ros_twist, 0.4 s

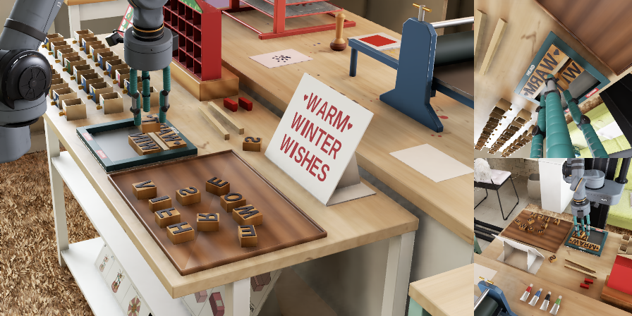R 441 62 82, 5 20 -98, -20 -96 -21, 47. Base. Camera -115 -1456 766, 41 80 -44, 89 -45 1

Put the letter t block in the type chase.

twist: {linear: {x: -0.047, y: 0.119, z: -0.010}, angular: {x: -0.01, y: 0.02, z: 0.44}}
gripper: {position: 0.043}
cmd_vel: {linear: {x: 0.000, y: 0.000}, angular: {z: 0.000}}
